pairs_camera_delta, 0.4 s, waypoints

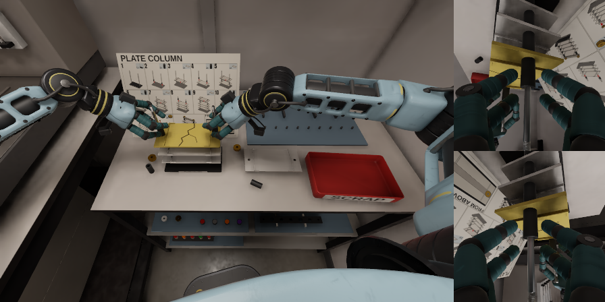R -37 -78 545, -64 22 74, -39 74 -55, 27, tips 18 -22 131, 19 22 131, -19 22 131, -19 -21 131. L -199 -79 546, 64 22 73, -38 -74 56, 27, tips 18 22 131, 19 -22 131, -19 -22 131, -19 22 131. Base. Camera 574, 0 -60 -80

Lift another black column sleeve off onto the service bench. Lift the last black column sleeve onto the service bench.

R: position x=-7 y=+0 z=+4 rotation rx=+0.2 ry=+0.0 rz=+0.2 grip=-19 thumb thumb_x=+0 thumb_y=+9 thumb_z=+0 index index_x=+0 index_y=-9 index_z=+0 middle middle_x=+0 middle_y=-8 middle_z=+0 ring ring_x=+0 ring_y=+9 ring_z=+0 | L: position x=+8 y=+1 z=+3 rotation rx=+0.2 ry=-0.1 rz=-0.1 grip=-14 thumb thumb_x=+0 thumb_y=-10 thumb_z=+0 index index_x=+0 index_y=+4 index_z=+0 middle middle_x=+0 middle_y=+10 middle_z=+0 ring ring_x=+0 ring_y=-10 ring_z=+0 | base forward=+0 left=+0 turn_left=+0.0
